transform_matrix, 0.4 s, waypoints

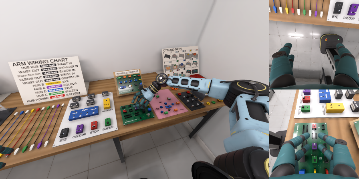R 486 -173 866, 6 71 -71, 100 -8 0, 20, tips 19 -18 131, 19 18 131, -19 18 131, -19 -18 131. L 334 359 991, 0 0 -100, 0 -100 0, 112, tips 19 66 131, 19 -66 131, -19 -66 131, -19 66 131. Base. Camera 133 -30 1302, 72 -27 -63, -35 -94 0
right matrix: 0.062 0.996 0.058 0.486 0.704 -0.085 0.705 -0.173 0.708 -0.003 -0.706 0.866; gripper: 0.020; thumb: 0.019 -0.018 0.131; index: 0.019 0.018 0.131; middle: -0.019 0.018 0.131; ring: -0.019 -0.018 0.131
left matrix: 1.000 0.000 -0.002 0.334 0.000 -1.000 0.000 0.359 -0.002 0.000 -1.000 0.991; gripper: 0.112; thumb: 0.019 0.066 0.131; index: 0.019 -0.066 0.131; middle: -0.019 -0.066 0.131; ring: -0.019 0.066 0.131
base: 0.000 0.000 0.000

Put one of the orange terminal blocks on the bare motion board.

right matrix: 0.071 0.997 0.038 0.424 0.866 -0.080 0.494 -0.321 0.495 -0.003 -0.869 0.887; middle: -0.019 0.018 0.130; ring: -0.019 -0.019 0.131
left matrix: 1.000 0.000 -0.001 0.333 0.000 -1.000 0.000 0.359 -0.001 0.000 -1.000 0.991
